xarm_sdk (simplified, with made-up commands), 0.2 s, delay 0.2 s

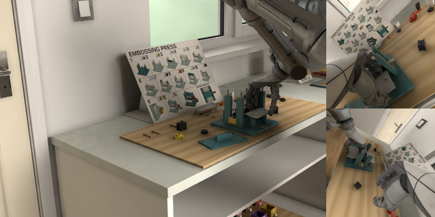R 565 -262 957, 0 0 -100, 50 86 0, 30, tips 15 27 134, 25 74 135, 7 74 135, -11 75 131. L 500 -14 834, 3 10 -99, -100 2 -3, 51, tips 13 -15 134, 25 -82 135, 7 -82 135, -12 -80 131. Base. Camera -282 1229 1281, 69 -67 -29, -70 -71 -3
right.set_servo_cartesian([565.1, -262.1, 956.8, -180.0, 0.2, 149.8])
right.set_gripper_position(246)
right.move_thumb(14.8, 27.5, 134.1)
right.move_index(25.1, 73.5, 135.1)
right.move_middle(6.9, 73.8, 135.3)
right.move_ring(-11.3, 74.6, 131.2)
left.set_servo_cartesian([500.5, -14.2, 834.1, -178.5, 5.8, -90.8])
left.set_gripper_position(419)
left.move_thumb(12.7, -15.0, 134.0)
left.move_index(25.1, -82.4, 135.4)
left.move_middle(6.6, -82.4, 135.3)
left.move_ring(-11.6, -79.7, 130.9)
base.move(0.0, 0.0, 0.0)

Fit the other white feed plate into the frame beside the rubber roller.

right.set_servo_cartesian([590.1, -260.9, 945.0, -180.7, 0.8, 146.8])
right.set_gripper_position(262)
right.move_thumb(14.6, 27.2, 134.1)
right.move_index(25.1, 74.5, 135.1)
right.move_middle(6.9, 74.5, 135.3)
right.move_ring(-11.3, 75.5, 131.2)
left.set_servo_cartesian([500.1, -14.2, 831.0, -178.7, 5.7, -90.9])
left.set_gripper_position(405)
left.move_thumb(12.7, -14.0, 134.0)
left.move_index(25.0, -83.4, 135.5)
left.move_middle(6.6, -83.5, 135.3)
left.move_ring(-11.6, -80.8, 130.9)
